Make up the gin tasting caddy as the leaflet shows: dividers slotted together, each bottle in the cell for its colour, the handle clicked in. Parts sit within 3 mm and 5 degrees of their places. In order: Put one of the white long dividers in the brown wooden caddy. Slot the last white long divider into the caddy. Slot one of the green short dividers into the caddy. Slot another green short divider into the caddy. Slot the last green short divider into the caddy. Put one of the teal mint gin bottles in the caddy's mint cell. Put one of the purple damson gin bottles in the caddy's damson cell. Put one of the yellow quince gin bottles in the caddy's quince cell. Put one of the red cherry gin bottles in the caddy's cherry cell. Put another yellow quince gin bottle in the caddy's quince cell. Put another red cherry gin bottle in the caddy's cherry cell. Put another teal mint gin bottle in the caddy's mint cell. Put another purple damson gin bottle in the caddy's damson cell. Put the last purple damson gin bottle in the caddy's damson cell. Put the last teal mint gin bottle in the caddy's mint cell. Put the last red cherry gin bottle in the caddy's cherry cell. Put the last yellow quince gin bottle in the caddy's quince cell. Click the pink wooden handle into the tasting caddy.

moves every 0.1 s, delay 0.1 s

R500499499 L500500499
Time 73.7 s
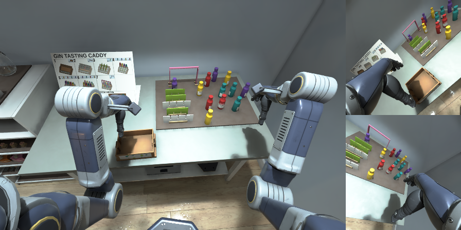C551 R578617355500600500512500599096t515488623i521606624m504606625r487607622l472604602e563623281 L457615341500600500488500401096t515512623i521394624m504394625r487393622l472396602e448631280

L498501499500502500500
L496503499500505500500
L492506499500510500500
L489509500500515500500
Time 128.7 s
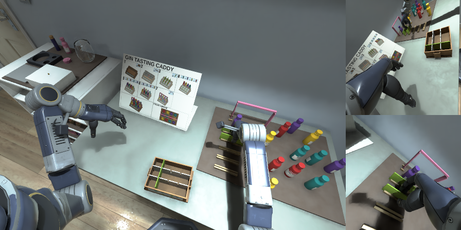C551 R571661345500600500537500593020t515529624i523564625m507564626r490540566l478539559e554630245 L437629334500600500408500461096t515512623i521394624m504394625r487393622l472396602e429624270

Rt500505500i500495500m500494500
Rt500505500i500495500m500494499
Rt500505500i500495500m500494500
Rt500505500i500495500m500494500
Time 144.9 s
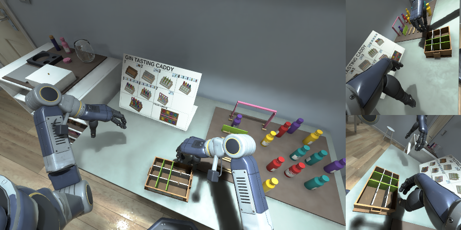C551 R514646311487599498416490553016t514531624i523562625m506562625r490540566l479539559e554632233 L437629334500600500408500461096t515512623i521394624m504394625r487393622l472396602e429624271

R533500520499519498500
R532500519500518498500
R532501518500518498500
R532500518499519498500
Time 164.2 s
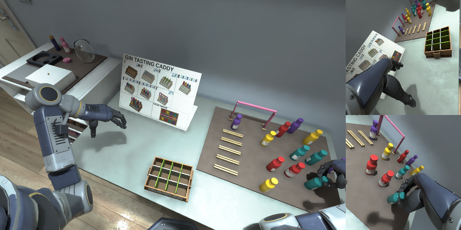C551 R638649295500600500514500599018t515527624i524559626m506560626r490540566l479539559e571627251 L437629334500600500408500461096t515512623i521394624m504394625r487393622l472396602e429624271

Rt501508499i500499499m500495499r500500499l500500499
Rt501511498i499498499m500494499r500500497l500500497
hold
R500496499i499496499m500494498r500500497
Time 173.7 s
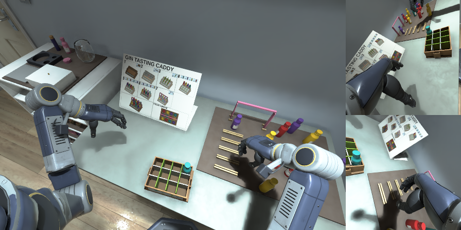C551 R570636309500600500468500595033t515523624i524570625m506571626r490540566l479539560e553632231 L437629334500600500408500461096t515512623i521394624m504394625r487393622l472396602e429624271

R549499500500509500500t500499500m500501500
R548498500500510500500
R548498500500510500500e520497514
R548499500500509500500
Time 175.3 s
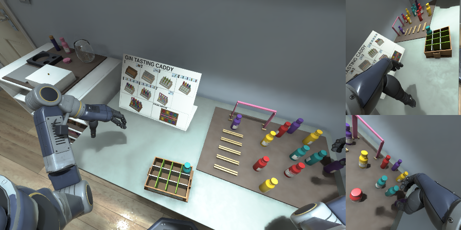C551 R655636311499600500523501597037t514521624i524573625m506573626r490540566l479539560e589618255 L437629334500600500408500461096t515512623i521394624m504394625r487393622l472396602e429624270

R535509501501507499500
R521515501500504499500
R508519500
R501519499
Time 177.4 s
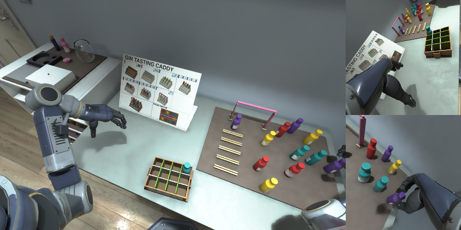C551 R668648312500600500531500595031t515524624i524570625m506568625r490540566l479539560e595614256 L437629334500600500408500461096t515512623i521394624m504394625r487393622l472396602e428624270

R499499499t500504500i500496500m500496500
Rt500504500i500496500m500495500
Rt500504500i500496500m500495500
Rt500504500i500496500m500495500
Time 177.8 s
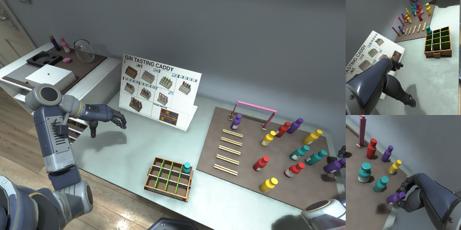C551 R668648312500600500531500595021t515528624i524566625m506563625r490540566l479539560e595614256 L437629334500600500408500461096t515512623i521394624m504394625r487393622l472396602e428624270

Rt500499500i500496500m500501500
Ri500495500
Ri500495500m500501499
Ri500495500
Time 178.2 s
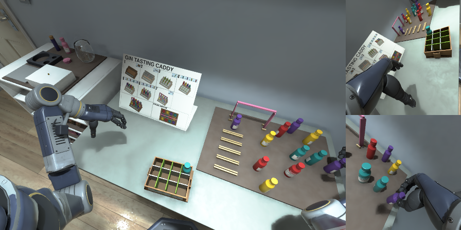C551 R668648312500600500531500595019t515528625i524561625m506563626r490540566l479539560e595614256 L437629334500600500408500461096t515512623i521394624m504394625r487393622l472396602e428624271

Rt500504499i499499499m500498499
R499496499t500508498i499499499m500497499r500500498l500501498
R499490499r500500497l501500497
R499479499
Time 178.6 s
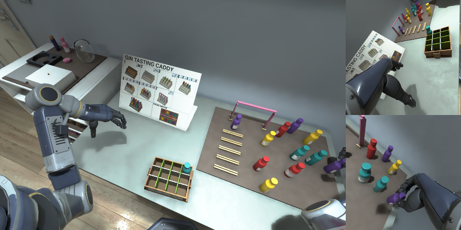C551 R668648311500600500531500595017t515528624i524559625m507562625r490540566l479539559e595614256 L437629334500600500408500461096t515512623i521394624m504394625r487393622l472396602e428624270

R499470498t501507499i499497499m500496499r500500497l501500497
R500464498t501508499i499496499r500500497
R500464498t501509498m499495498l500500498
R500464499t501510498i499495499r500500497l500500498
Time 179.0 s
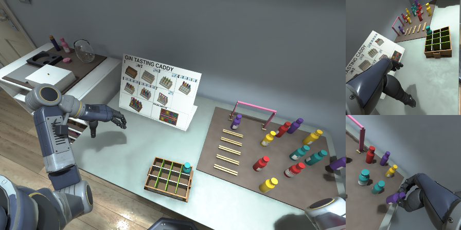C551 R668637311500600500531500595016t515530624i523560625m507562625r490540562l479539556e597612257 L437629334500600500408500461096t515512623i521394624m504394625r487393622l472396602e428624270

R499464499t501511497i499494498m499494498l500501498
R491467500500499500500m500494498r500501497l500501498
R477475500500496501500t501511497i499494498m500493498l500501498
R463485500500494501500r500501498l500501498
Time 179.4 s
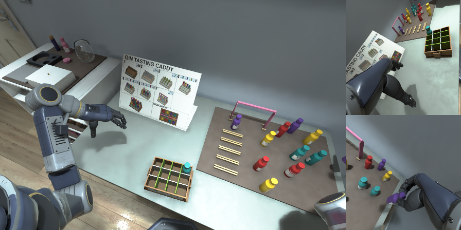C551 R666622311500600500530500595015t515530624i523559625m506561625r490540559l479540553e600608259 L437629334500600500408500461096t515512623i521394624m504394625r487393622l472396602e428624270

R455493500500492500500
R451497499500491500500
R450499498500491501500r500501499l500501499
R450500497500491501500
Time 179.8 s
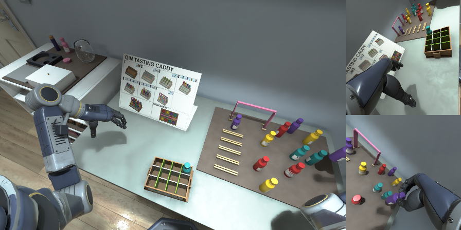C551 R649618311500600500520500598015t515530624i523559625m506561625r490541557l478541551e593614259 L437629334500600500408500461096t515512623i521394624m504394625r487393622l472396602e428624270

R448500497500491501500
R448500497500491500500t500511497r500502499
R449499498500491500500
R450498499500491501500
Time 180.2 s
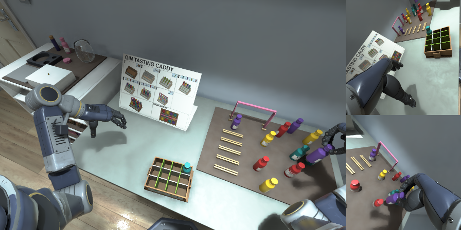C551 R627618310501600500507500600015t515530624i523559625m506561625r490542556l478542551e583621256 L437629334500600500408500461096t515512623i521394624m504394625r487393622l472396602e428624270

R451498500500491501500
R451499499500491501500
R451499499500491501500
R451499499500491501500
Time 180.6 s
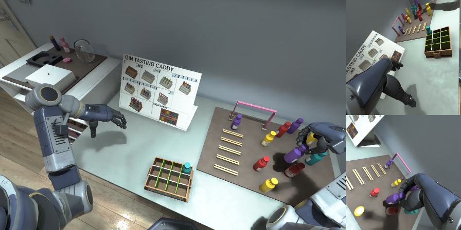C551 R605618310500600500493500600015t515530624i523559625m506561625r490543555l478542551e575625253 L437629334500600500408500461096t515512623i521394624m504394625r487393622l472396602e429624270

R451500499500492501500
R451500498500492500500
R450500497500491500500
R450499497500491501500
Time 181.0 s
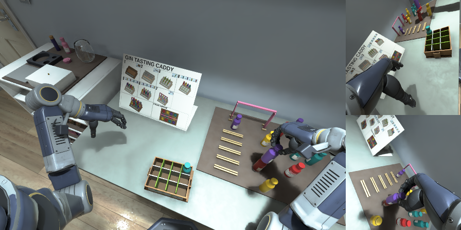C551 R584618310500600500481500598015t515530624i523559625m506561625r490543555l478542551e567628249 L437629334500600500408500461096t515512623i521394624m504394625r487393622l472396602e429624270

R451498498500491501500
R451499499500491500500
R451500500500491500500
R451500500500492501500
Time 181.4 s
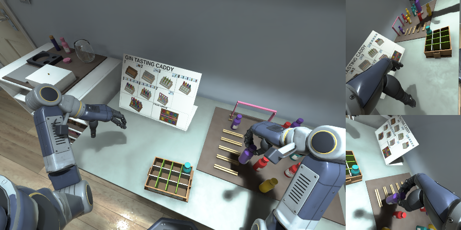C551 R562618310500600500467500595015t515530624i523559625m506561625r490543555l478542551e562630246 L437629334500600500408500461096t515512623i521394624m504394625r487393622l472396602e429624271

R451498499500492501500
R451498499501491501500
R451498500501491500500
R451499500500491500500t499511497i500496499m500493497
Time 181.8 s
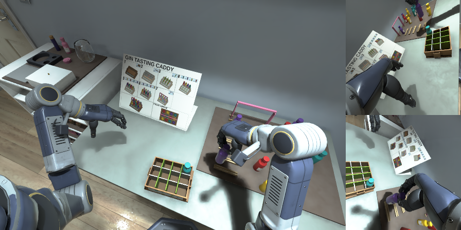C551 R540617310500600500455500590015t515530624i523559625m506561625r490543555l478542551e559630247 L437629334500600500408500461096t515512623i521394624m504394625r487393622l472396602e429624271

R452499499500491501500e500497514
R452500499500492501500
R452500498500492501500
R457503498501492501500
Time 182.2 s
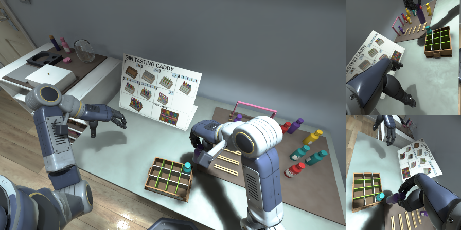C551 R519617310500600500444500583015t514530624i524558625m506561625r490543555l478542551e559629253 L437629334500600500408500461096t515512623i521394624m504394625r487393622l472396602e429624270

R468509499501494500500
R481515499500496500500
R492519498
R499519499
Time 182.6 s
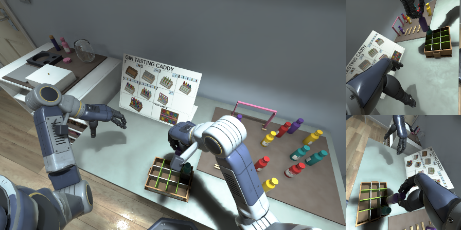C551 R504621310501600500437500577015t514530624i524558625m506561625r490543555l478542551e557628255 L437629334500600500408500461096t515512623i521394624m504394625r487393622l472396602e429624270

R501517499
R501514499t501511497m500492496
R501510498
R501506498
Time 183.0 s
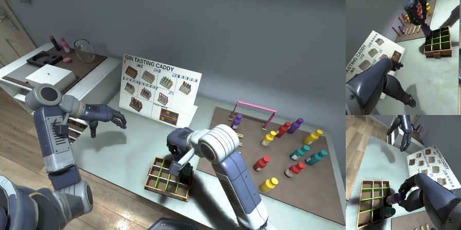C551 R503629310500600500436500577015t514530624i524558625m506561625r490543555l478542551e557630247 L437629334500600500408500461096t515512623i521394624m504394625r487393622l472396602e429624271

hold
hold
hold
hold
hold
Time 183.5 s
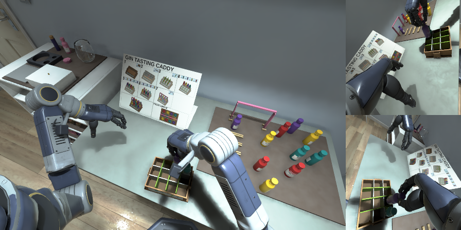C551 R504631310500600500436500577015t514530624i524558625m507561625r490543555l478542551e557630245 L437629334500600500408500461096t515512623i521394624m504394625r487393622l472396602e429624271

R501500499
R502500499
hold
hold
hold
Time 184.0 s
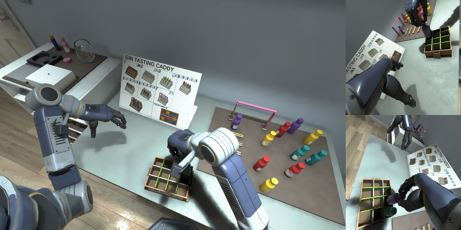C551 R504631310500600500436500577015t514530624i524558625m507561625r490543555l478542551e557631245 L437629334500600500408500461096t515512623i521394624m504394625r487393622l472396602e429624271

R500499498
R499500497501500500500
R499502497
R499503497502500501500t502511497
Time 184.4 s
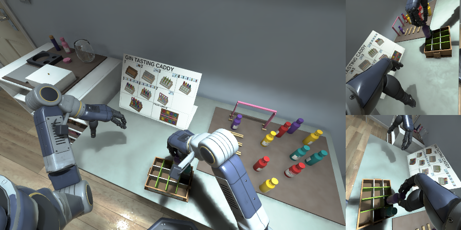C551 R503631309500600501436499577015t514530624i524558625m507561625r490543555l478542551e557631244 L437629334500600500408500461096t515512623i521394624m504394625r487393622l472396602e429624270

R500505497
R500507498
R501510499
R501513499
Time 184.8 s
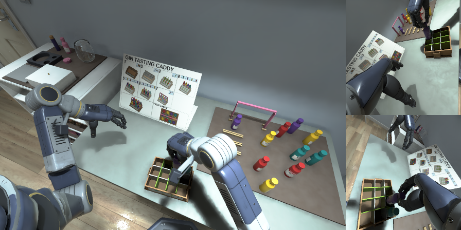C551 R503634309499600502436498577015t516530624i524558625m507561625r490543555l478542551e556631240 L437629334500600500408500461096t515512623i521394624m504394625r487393622l472396602e429624271

R501516499
R501517498
R501516499
R501515499
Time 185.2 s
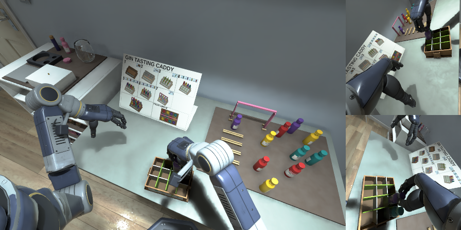C551 R503641309499600502436498577015t516530624i524558625m507561625r490543555l478542551e556631234 L437629334500600500408500461096t515512623i521394624m504394625r487393622l472396602e429624271

R501511499
R500507499
R500505499
R500503500
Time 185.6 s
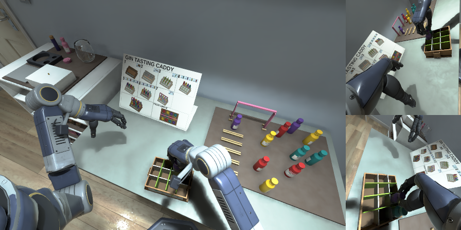C551 R503646309499600502437498577015t516530624i524558625m507561625r490543555l478542551e556631230 L437629334500600500408500461096t515512623i521394624m504394625r487393622l472396602e429624271

hold
R500499499
Rt499511497
hold
Rt500509498i499497499m499494498
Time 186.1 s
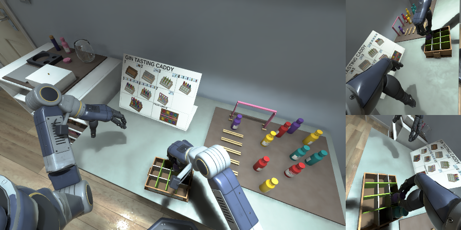C551 R503647309499600502436498577015t516530625i524558625m507561625r490543555l478542551e556631230 L437629334500600500408500461096t515512623i521394624m504394625r487393622l472396602e429624271

Rt500503499i500499499m500498499
Rt501499500i500501500m500501500
Rt501498500i500502500m501502500
Rt501497500i500504500m500503500
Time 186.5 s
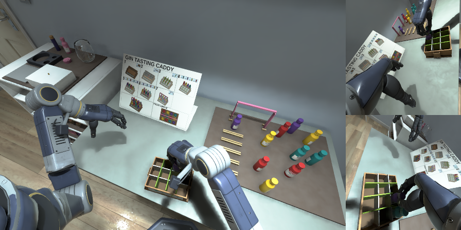C551 R503647309499600502436498577016t515529625i524559625m506562625r490543555l478542551e556631230 L437629334500600500408500461096t515512623i521394624m504394625r487393622l472396602e429624271

Rt500496500i500505500m500504500
Rt499495500i500509500m500506500r500498504l500498504
R501500499t499498500m500505500l500499503
Rr500498507l501498506
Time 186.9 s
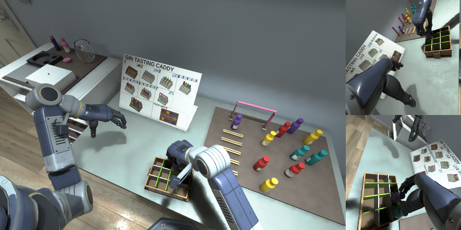C551 R503647309499600502436498577026t516525625i524565625m507566625r490543556l478542551e556631230 L437629334500600500408500461096t515512623i521394624m504394625r487393622l472396602e429624271

hold
Rl500500503
Rr500500502l500500502
Rr500500502l500500502
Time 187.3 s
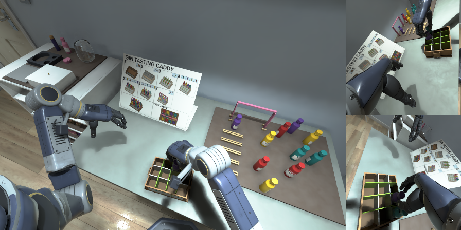C551 R503647309499600502436498577030t515524625i524569625m507569625r490541563l478540557e556631230 L437629334500600500408500461096t515512623i521394624m504394625r487393622l472396602e429624271

Rr500499503l501499502
Rr500500502
Rr500500501
R501495499
R501490499
R501483499
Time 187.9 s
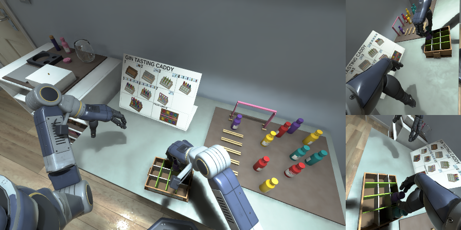C551 R503646309499600502436498577030t515524625i524569625m507569625r490540566l479539559e556631230 L437629334500600500408500461096t515512623i521394624m504394625r487393622l472396602e429624271

R503479499
R514479497500503500500
R528485494499506500500t500499500i499501500m500501500
R540492491499507500500
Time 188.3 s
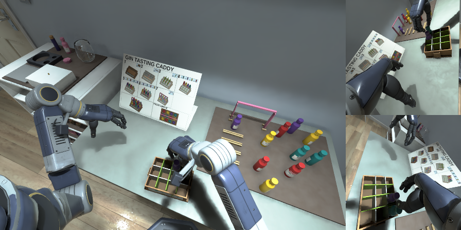C551 R506638309499600502438498578030t515524625i524569625m507569625r490540566l479539559e556632234 L437630334500600500408500461096t515512623i521394624m504394625r487393622l472396602e429624271

R546497489500508500500m500501500
R548499489500509500500
R548499490499509499500t500499500i500501500m500501500
R547499490499508499500
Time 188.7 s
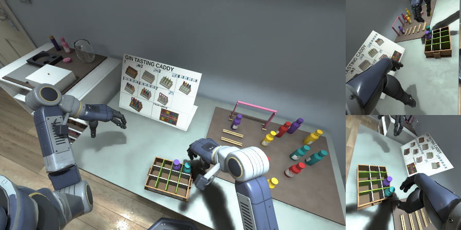C551 R524636305499600502448498585032t515523625i523570625m507570625r490540566l479539559e553631223 L437629334500600500408500461096t515512623i521394624m504394625r487393622l472396602e429624271

R546500491500508500500t500499500m500501500
R547500491500509500500
R548500490499509499500t500499500i500501500m500501500
R548500490499509499500
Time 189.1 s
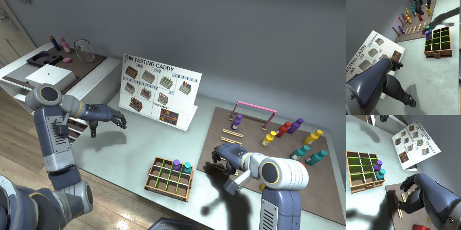C551 R545636301499600502459498591034t515523625i523571625m507571625r490540566l479539559e548630217 L437629334500600500408500461096t515512623i521394624m504394625r487393622l472396602e429624271

R548499490499509500500t500499500m500501500
R549499490499509500500t500499500
R549500490500509500500t500499500i500501500m500501500
R549501491500509500500
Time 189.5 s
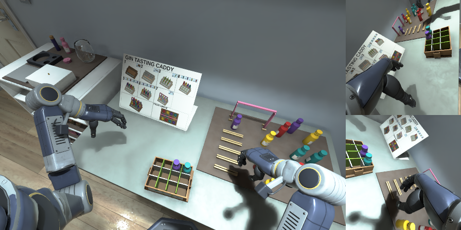C551 R566636297499600501472499596036t515522625i523572625m507572625r490540566l479539559e545630221 L437629334500600500408500461096t515512623i521394624m504394625r487393622l472396602e429624271

R548502491499508499500t500499500
R542505491499508499500
R533510492500507500500
R520515495
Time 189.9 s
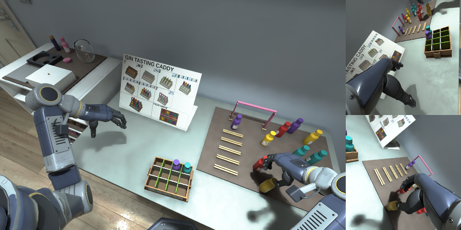C551 R586637293500600500485500599037t515521625i523573625m507573625r490540566l479539559e548631228 L437629334500600500408500461096t515512623i521394624m504394625r487393622l472396602e429624271

R508518498
R501518499
R499516498
R499512499
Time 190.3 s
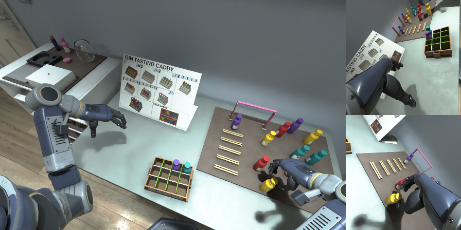C551 R591644292499600501488499599037t515521625i523573625m507573625r490540566l479539559e546631227 L437629334500600500408500461096t515512623i521394624m504394625r487393622l472396602e429624271

R500509500
hold
R500501499
hold
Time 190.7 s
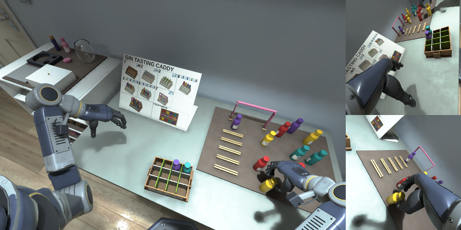C551 R591648293500600500488499599037t515521625i523573625m507573625r490540566l479539559e544631225 L437629334500600500408500461096t515512623i521394624m504394625r487393622l472396602e429624271

hold
Rt500506500i500495500m500495500
hold
Rt500506500m500495500
Rt500505500i500495500m500495500
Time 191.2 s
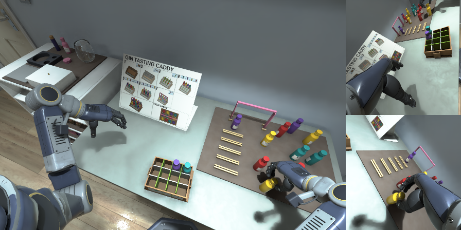C551 R591648293500600501488499599028t515526625i523569625m507569625r490540566l479539559e544631225 L437629334500600500408500461096t515512623i521394624m504394625r487393622l472396602e429624271

Rt500505500i500495500m500495500
Rt500505500i500495500m500495500
Rt500505500i500495500m500495500
Rt500500499i500495500m500495500
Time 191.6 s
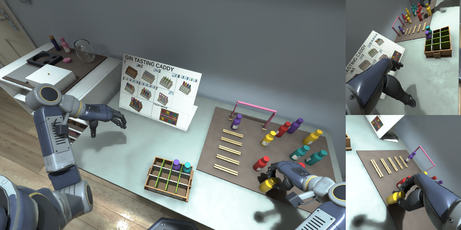C551 R591648292500600500488499599019t515530625i523564625m507564625r490540566l479539559e544631225 L437629334500600500408500461096t515512623i521394624m504394625r487393622l472396602e429624271

Rt500503499i500499500m500499500
Rt501508498i500499499m499498499r500500499l500500499
Rt501514497i499498499m499497498r500500497l500500497
Rt501514496i499496498m499495497
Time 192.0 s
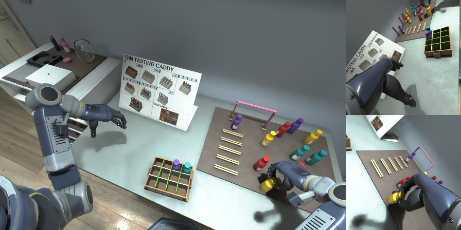C551 R591648293500600501488499599017t515531625i524563625m506562626r490540565l479539559e544631225 L437629334500600500408500461096t515512623i521394624m504394625r487393622l472396602e429624271

Ri499494498m500494497r500500497
R500496499i499493498r500500497l501501498
R500489499l501501498
R500480500r500500497l501501498
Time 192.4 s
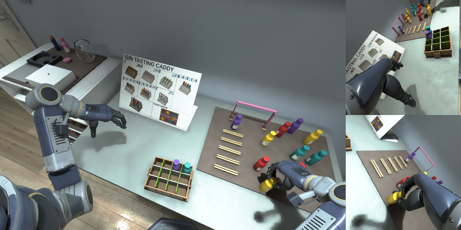C551 R591647292500600500487500599016t515532624i524563625m506562625r491540561l479540556e544631225 L437629334500600500408500461096t515512623i521394624m504394625r487393622l472396602e429624271

R500471500r500500497l500500498
R500466500
R500465499r499501497l500500498
R500468499
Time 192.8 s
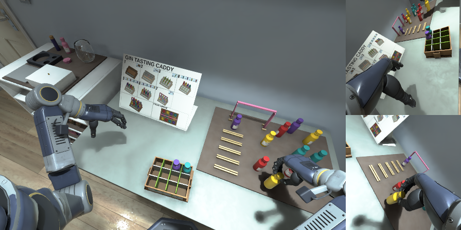C551 R591635293500600501488499599016t515532624i523563625m506562625r491540559l479540553e550631231 L437629334500600500408500461096t515512623i521394624m504394625r487393622l472396602e429624271

R500475499
R500479499t500511497r500501499l500501499e518499513
R499480500e522498506
R489482502500498500500e523498497
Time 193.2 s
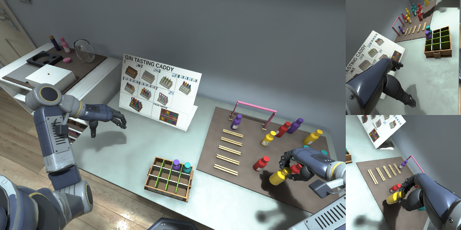C551 R591624293500600501488499599016t515532624i523563625m506562625r490541557l479541552e558631238 L437629334500600500408500461096t515512623i521394624m504394625r487393622l472396602e429624271

R475483504500496500500r500501499l500501499e519499491
R462489505500494500500e507500491
R453496507500492501500
R450499508501491501500
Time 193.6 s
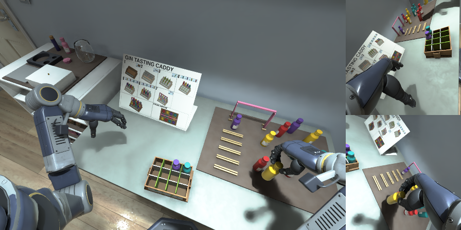C551 R578618295500600500481500598016t515532624i523562625m506562625r490542556l478542551e564631236 L437629334500600500408500461096t515512623i521394624m504394625r487393622l472396602e428624271

R452499508501492501500
R453498508501492501500
R453498508501492500500
R453498508501492500500
